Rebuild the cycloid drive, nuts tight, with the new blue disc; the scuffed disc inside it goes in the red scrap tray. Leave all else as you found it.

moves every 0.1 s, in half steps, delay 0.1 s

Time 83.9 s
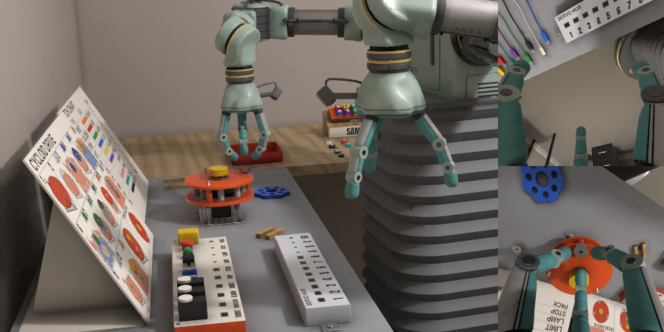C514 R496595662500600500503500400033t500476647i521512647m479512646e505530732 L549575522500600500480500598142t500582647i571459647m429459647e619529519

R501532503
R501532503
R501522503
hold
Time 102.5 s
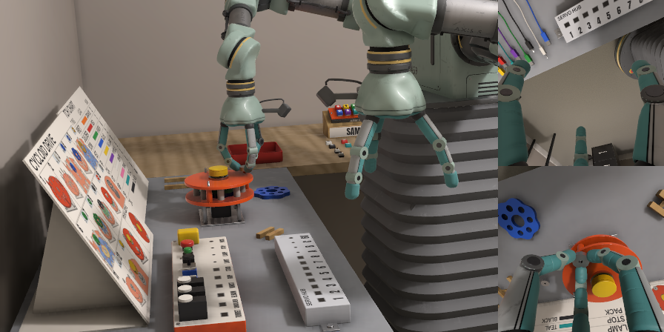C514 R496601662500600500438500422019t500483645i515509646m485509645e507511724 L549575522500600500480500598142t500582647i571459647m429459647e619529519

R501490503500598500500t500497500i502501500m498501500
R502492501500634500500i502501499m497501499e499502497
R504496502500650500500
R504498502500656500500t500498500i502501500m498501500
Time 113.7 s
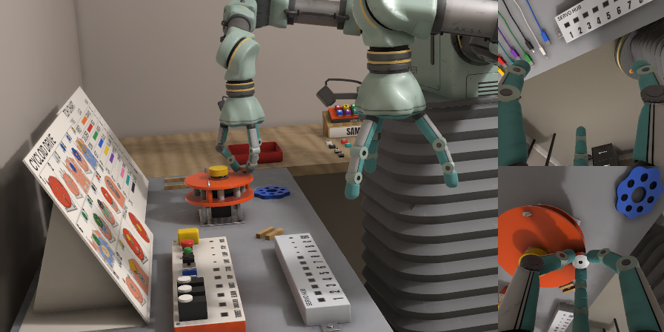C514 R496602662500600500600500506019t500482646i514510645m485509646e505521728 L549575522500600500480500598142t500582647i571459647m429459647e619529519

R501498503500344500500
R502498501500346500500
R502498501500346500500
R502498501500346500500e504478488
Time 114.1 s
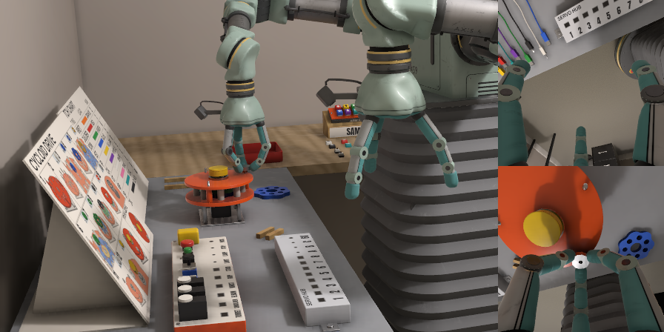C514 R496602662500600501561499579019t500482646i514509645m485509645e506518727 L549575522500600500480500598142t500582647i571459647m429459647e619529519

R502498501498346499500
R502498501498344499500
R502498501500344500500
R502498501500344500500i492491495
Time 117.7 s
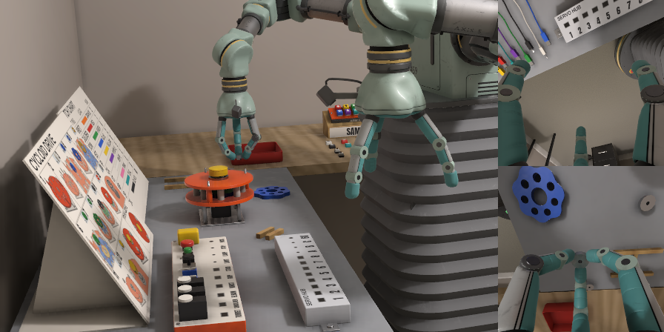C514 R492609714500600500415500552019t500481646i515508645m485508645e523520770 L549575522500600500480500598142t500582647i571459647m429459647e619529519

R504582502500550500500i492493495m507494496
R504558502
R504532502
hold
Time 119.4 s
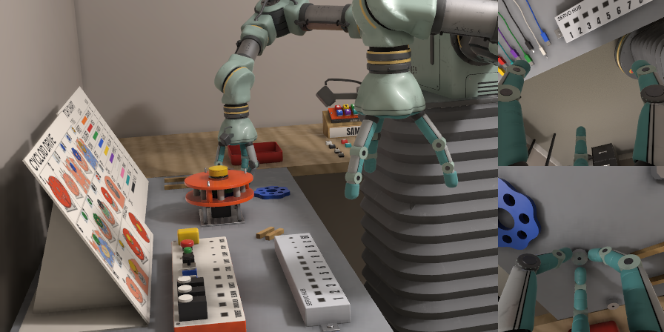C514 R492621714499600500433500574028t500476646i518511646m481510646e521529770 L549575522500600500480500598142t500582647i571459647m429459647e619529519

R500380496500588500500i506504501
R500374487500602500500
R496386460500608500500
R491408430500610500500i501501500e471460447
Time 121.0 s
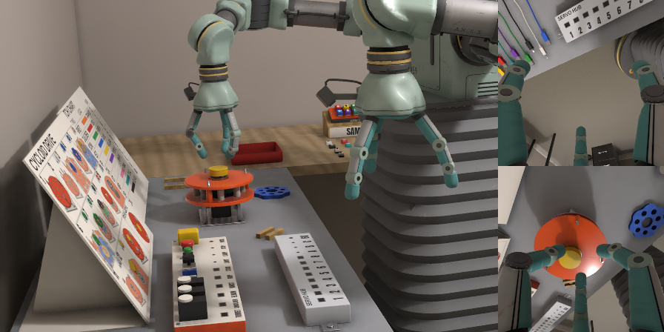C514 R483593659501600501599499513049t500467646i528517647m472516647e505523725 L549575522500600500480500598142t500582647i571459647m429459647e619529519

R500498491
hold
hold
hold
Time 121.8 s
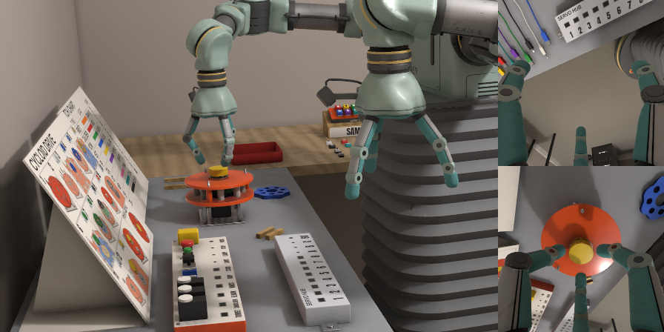C514 R482596654500600501600500500049t500467646i528517647m472516647e504525720 L549575522500600500480500598142t500582647i571459647m429459647e619529519

R503532504
hold
hold
hold
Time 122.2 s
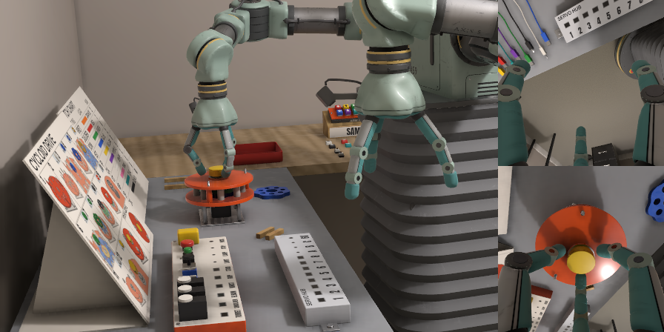C514 R482601654500600501600500500049t500467646i528517647m472516647e504528720 L549575522500600500480500598142t500582647i571459647m429459647e619529519

hold
Rt500503500i496498500m504498500
Rt500511500i490494500m510495500
hold
Rt500502500i496498499m504498499
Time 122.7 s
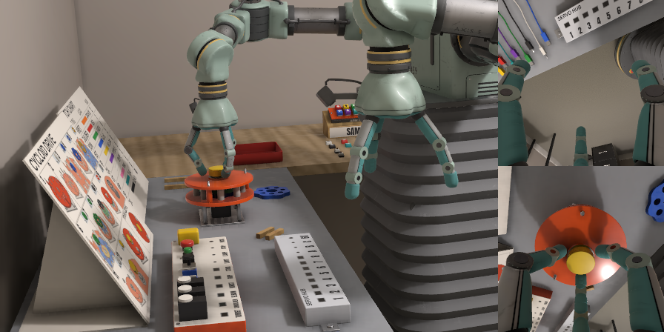C514 R482601655500600501600500500042t500471646i525515647m475514647e504528720 L549575522500600500480500598142t500582647i571459647m429459647e619529519

Rt500505498i492495496m508495496
Rt500510495i486492492m514491492
Rt500513495i484491492m516490492
R502492501i485492493m515491493
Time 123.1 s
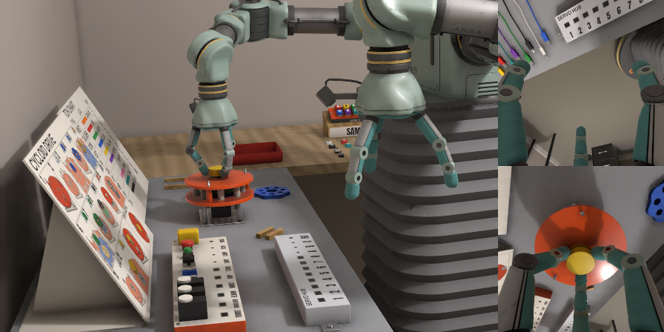C514 R482601655500600501600500500034t500474646i521512646m479512646e504529720 L549575522500600500480500598142t500582647i571459647m429459647e619529519

R502484501i486493494
R502474501
R501466503
R501460503
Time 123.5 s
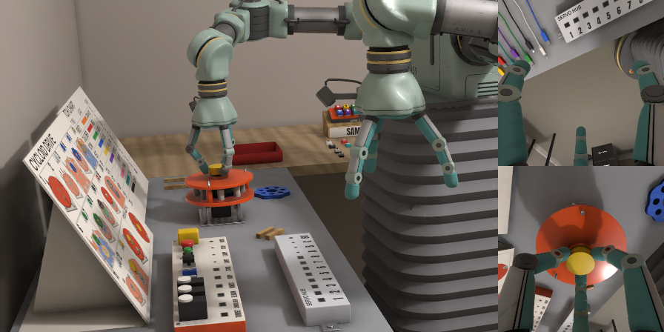C514 R482600654500600501600500500033t500475646i521512646m479512646e504528720 L549575522500600500480500598142t500582647i571459647m429459647e619529519

R503458504
R504468502
hold
hold
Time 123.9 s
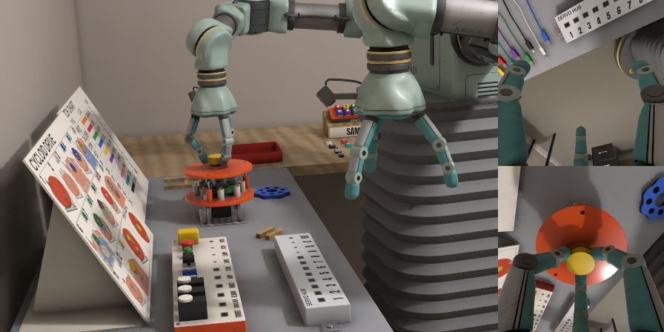C514 R482594654500600500600500500033t500475646i521512646m479512646e504524721 L549575522500600500480500598142t500582647i571459647m429459647e619529519

hold
R501496503
hold
R505482516
R511456539
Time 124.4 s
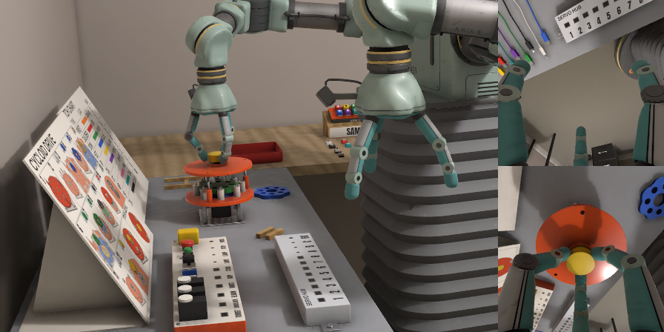C514 R482593654500600501600500500033t500475646i521512646m479512646e504524721 L549575522500600500480500598142t500582647i571459647m429459647e619529519

R520444571
R528452599
R535470621
R538486632
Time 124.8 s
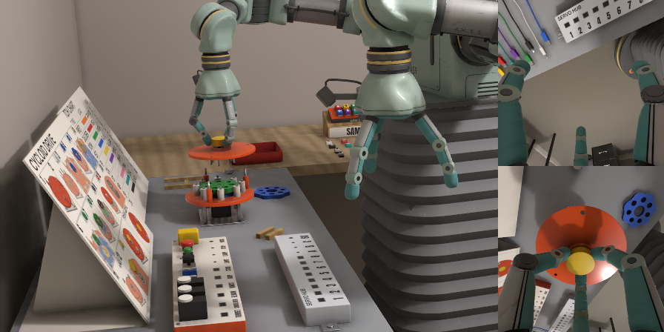C514 R485586665500600500600500500033t500475646i521512646m479512646e506519730 L549575522500600500480500598142t500582647i571459647m429459647e619529519

R539494634
R538496636
R538496636
R538496636
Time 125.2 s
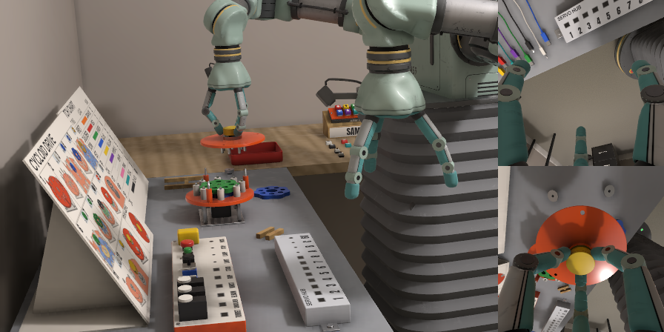C514 R490586687500600500600500500033t500475646i521512646m479512646e512518751 L549575522500600500480500598142t500582647i571459647m429459647e619529519

R539496634
R539496634
R541498635
R538498636
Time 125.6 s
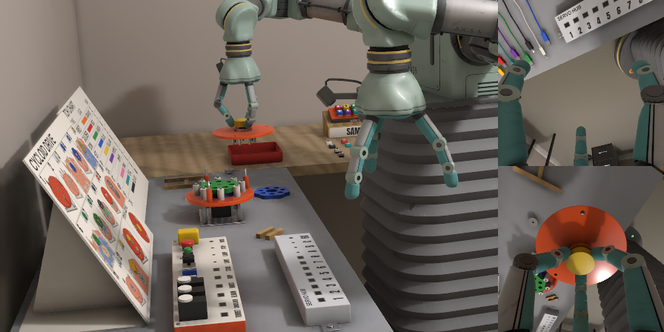C514 R496585708500600500600500500033t500475646i521512646m479512646e523519770 L549575522500600500480500598142t500582647i571459647m429459647e619529519

R537514629
R534538618
R529570593
R519598559
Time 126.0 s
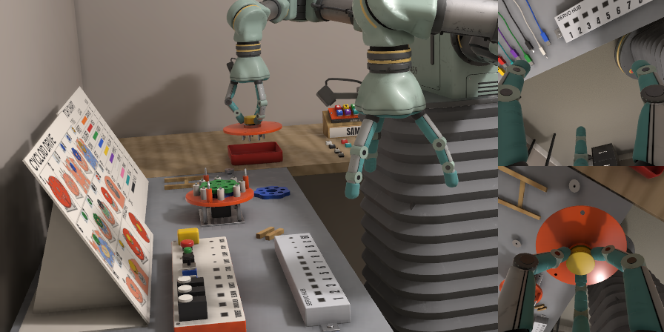C514 R502589729500600500600500500033t500475646i521512646m479512646e538523787 L549575522500600500480500598142t500582647i571459647m429459647e619529519

R511610530e508540511
R504608513500500500500
R504590505t500512495i486494494m515490493
R504568502
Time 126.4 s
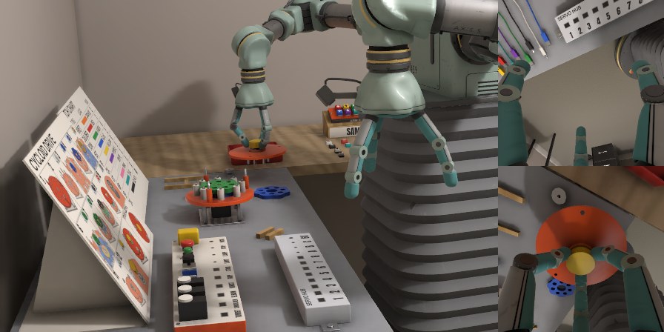C514 R503606734500600500600500500033t500475646i521512646m479512646e542530791 L549575522500600500480500598142t500582647i571459647m429459647e618529519

R504542500
hold
R502506501
hold
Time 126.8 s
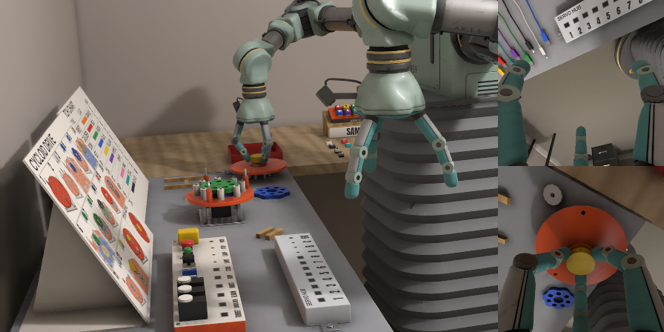C514 R504614734500600500600500500033t500475646i520512646m479512646e541533790 L549575522500600500480500598142t500582647i571459647m429459647e619529519

hold
R502496501
Rt500509496i490495496m512492494
Rt500503499i497498499m504497499
Rt500499500i501500500m499500500
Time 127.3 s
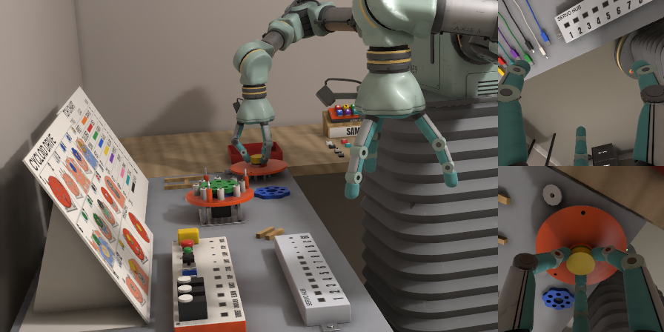C514 R504614734500600500600500500033t500475646i521512646m478512646e541534790 L549575522500600500480500598142t500582647i571459647m429459647e619529519

R502494501t500498500i502501500m498501500
R502490501t500497500i502502500m497502500
R502478501t500496500i503502500m497502500
R501460498t500489500i510506500m489506500
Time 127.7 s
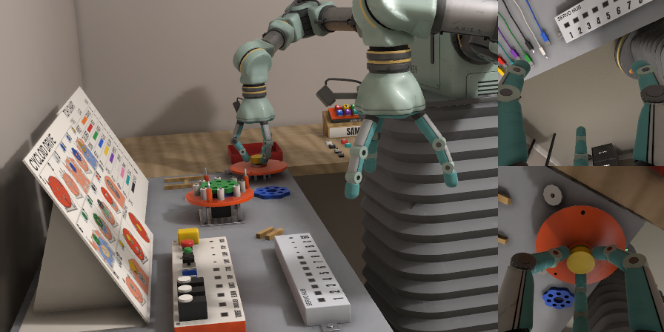C514 R503613734500600500600500500039t500472646i523514646m476514647e541534790 L549575522500600500480500598142t500582647i571459647m429459647e619529519

R498428490i510505500m491505500
R495402475
R484404443t500497500
R475424409m499501500e428458434
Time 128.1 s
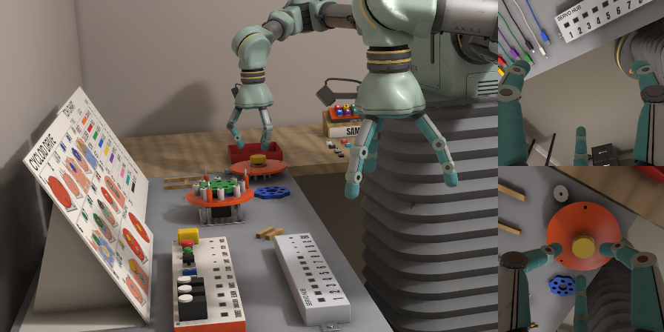C514 R503602732500600500600500500060t500462646i533519646m467519647e541530790 L549575522500600500480500598142t500582647i571459647m429459647e619529519

R467456380e404464406
R462478364e398474392
R460490358e401482382
R461496357
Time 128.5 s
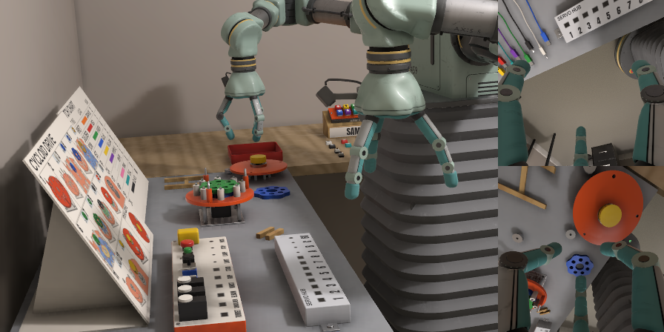C514 R497595713500600501600500500061t500462646i533519646m466519647e529524778 L549575522500600500480500598142t500582647i571459647m429459647e618529519

R461498357
R461498357
R461498357
R461498357
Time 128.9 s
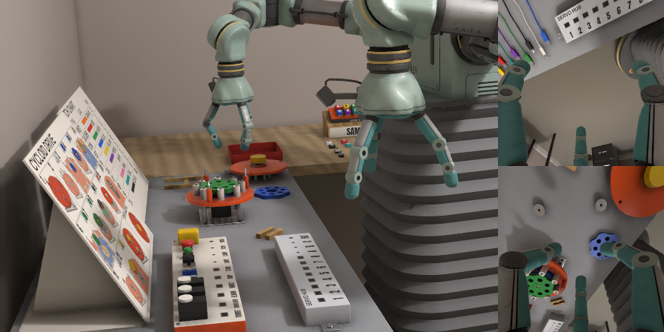C514 R490595690501600501600499500061t500462646i533519646m466519647e514523758 L549575522500600500480500598142t500582647i571459647m429459647e619529519

R461500357
R461502361
R466514377
R474526401
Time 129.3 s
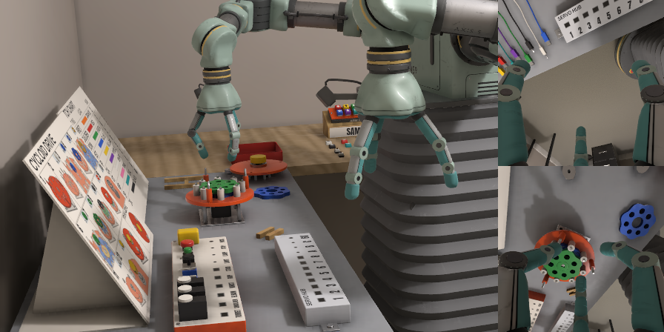C514 R484595667501600501600499500061t500462646i533519646m466519647e506524735 L549575522500600500480500598142t500582647i571459647m429459647e619529519

R484524438
R493514470
hold
hold
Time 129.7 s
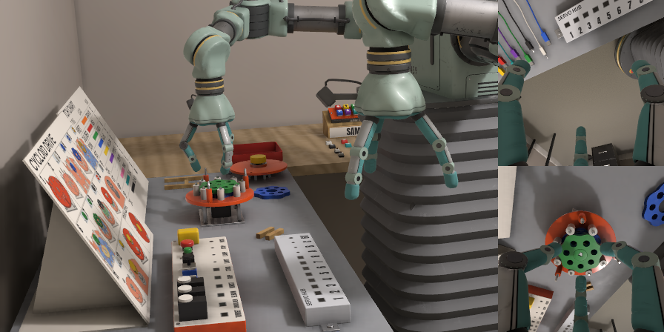C514 R481599657501600501600499500061t500462646i533519646m466519647e504527722 L549575522500600500480500598142t500582647i571459647m429459647e619529519

hold
hold
Rt500501501i499500501m492505501
hold
Rm492505500
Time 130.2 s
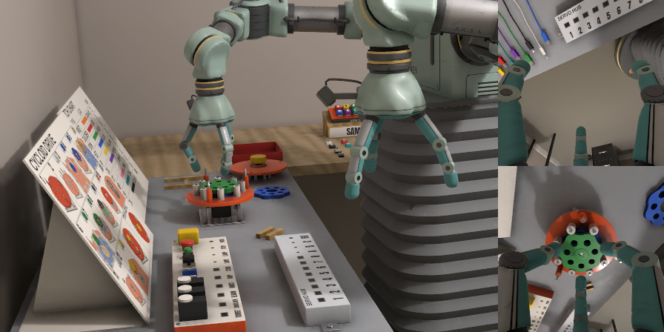C514 R481599656500600500600500500062t500462646i533519646m465520647e504527722 L549575522500600500480500598142t500582647i571459647m429459647e619529519

Rm491505500
Rm491505500
Rm491505500
Rm493504499
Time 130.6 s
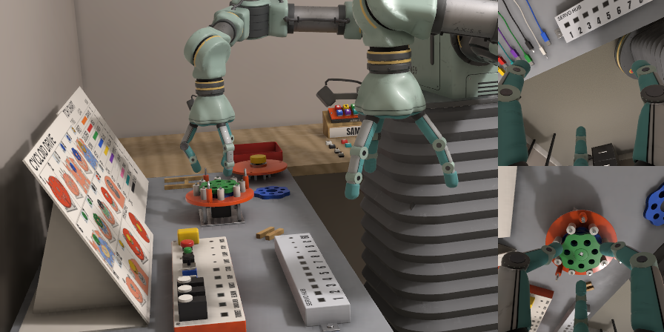C514 R481599656500600500600500500070t500462647i533519647m454527648e504527722 L549575522500600500480500598142t500582647i571459647m429459647e619529519

Rm495503499
hold
hold
R501502503
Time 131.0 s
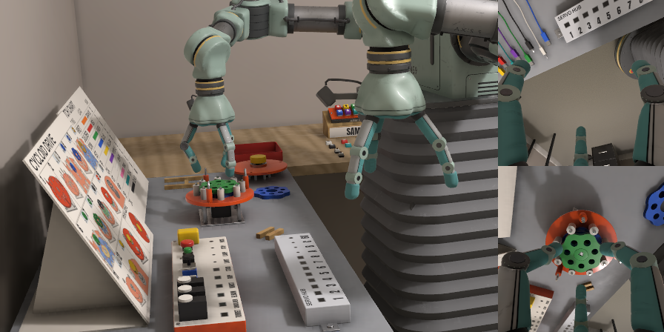C514 R481599656500600500600500500075t500462647i533519647m447531647e504527722 L549575522500600500480500598142t500582647i571459647m429459647e619529519

R501508503
R501518503
R503526504
R503532504
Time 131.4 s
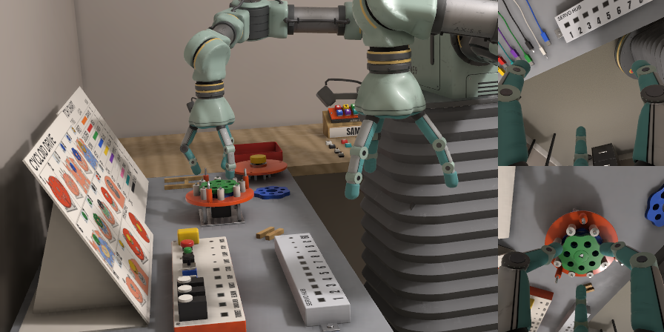C514 R481601656500600500600500500075t500462647i533519647m447531647e504528722 L549575522500600500480500598142t500582647i571459647m429459647e619529519

R503532504
R501524503
hold
hold
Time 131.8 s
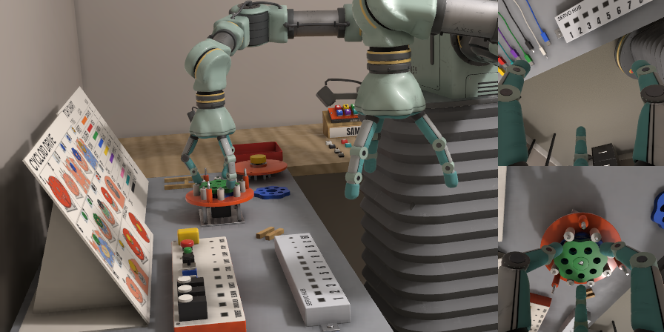C514 R481606657500600500600500500075t500462647i533519647m447531647e504531722 L549575522500600500480500598142t500582647i571459647m429459647e619529519

hold
hold
Rt500505500i496497500m503498500
Rt500506500i495497500m510494500
Rt500506500i495497500m510494500
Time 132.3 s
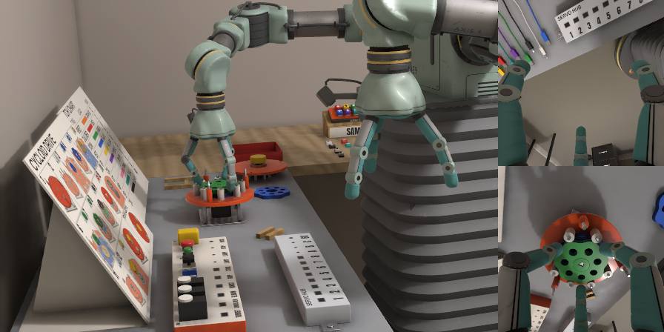C514 R481606657500600500600500500072t500465647i531518647m448530647e504532722 L549575522500600500480500598142t500582647i571459647m429459647e619529519

Rt500502499i498499499m501500500
Rt500506498i492495497m504498500
Rt500509497i488493496m508495500
Rt500509498i489493497m510494500
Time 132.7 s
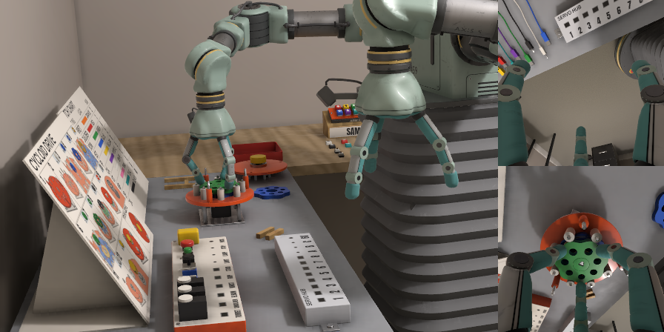C514 R481606657500600500600500500061t500470646i527515646m453527647e504532722 L549575522500600500480500598142t500582647i571459647m429459647e619529519

Ri489494497
hold
R501492503
R501484503
R501474503
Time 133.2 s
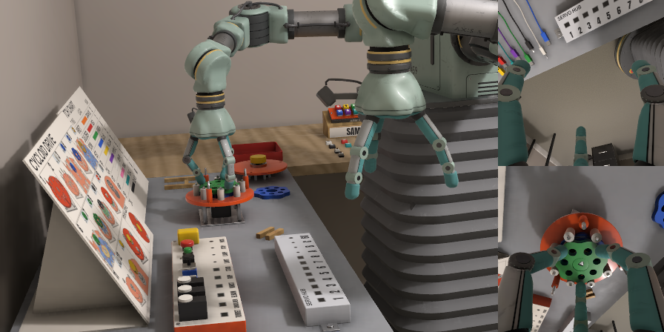C514 R481606657500600500600500500061t500470646i527516647m453527647e504532722 L549575522500600500480500598142t500582647i571459647m429459647e619529519

R504468502
R504474502
hold
hold
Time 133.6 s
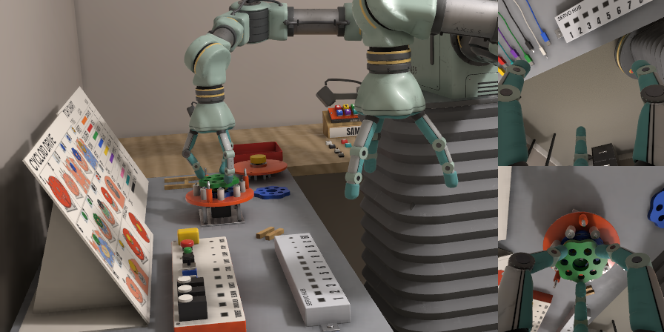C514 R481602657500600500600500500061t500470646i527516647m453527647e504529722 L549575522500600500480500598142t500582647i571459647m429459647e619529519

hold
hold
R496466525
R492440552
R486438589
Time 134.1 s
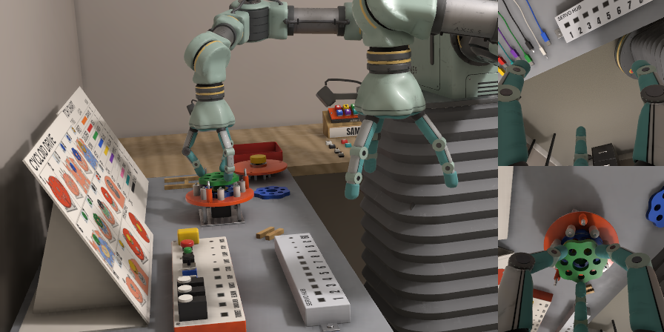C514 R480601657500600500600500500061t500470646i527516647m453527647e504528722 L549575522500600500480500598142t500582647i571459647m429459647e619529519

R483456617
R479478633
R477490638
R477496641
